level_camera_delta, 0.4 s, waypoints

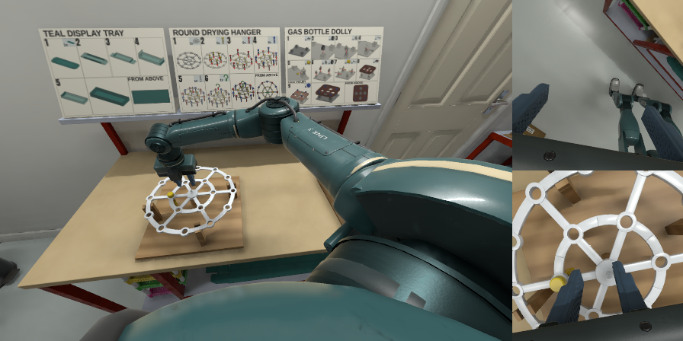R -248 432 423, -3 98 21, 99 0 12, 35. L -545 250 -27, 0 100 0, 79 0 61, 110. Base. Head -37 42. Camera 1411, 0 67 75, 100 0 0

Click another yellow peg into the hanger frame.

R649498546501500500500 L500499500 B500500500 E500500
